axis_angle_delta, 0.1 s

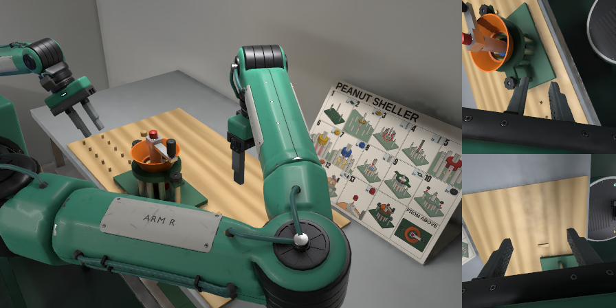R 481 -360 245, 1 0 -100, -99 13 -1, 80. L 413 114 178, 16 -53 -84, -62 61 -50, 30. Camera -71 -777 723, 63 55 -54, 66 -75 1

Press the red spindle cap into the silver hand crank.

done
